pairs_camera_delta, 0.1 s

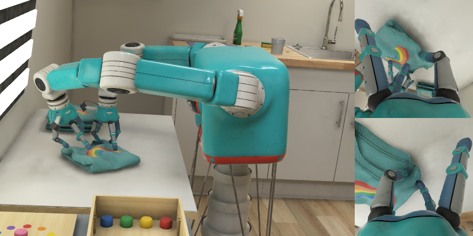R -244 79 1736, -9 96 28, 89 -5 46, 23, tips 0 -19 123, 92 0 113, 0 18 123, -92 0 112. L -318 69 1552, 19 84 50, -71 48 -53, 29, tips 0 21 123, 93 0 111, 0 -21 123, -93 0 111. Base. Camera 1343, 8 -96 -28

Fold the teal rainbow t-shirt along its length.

R: position x=+2 y=-14 z=-4 rotation rx=-0.3 ry=-0.8 rz=+0.8 grip=+8 thumb thumb_x=+0 thumb_y=-5 thumb_z=+0 index index_x=+3 index_y=+0 index_z=-3 middle middle_x=+0 middle_y=+4 middle_z=+0 ring ring_x=-3 ring_y=+0 ring_z=-3 | L: grip=-1 thumb thumb_x=+0 thumb_y=+0 thumb_z=+0 index index_x=+4 index_y=+0 index_z=-3 middle middle_x=+0 middle_y=+0 middle_z=+0 ring ring_x=-3 ring_y=+0 ring_z=-3
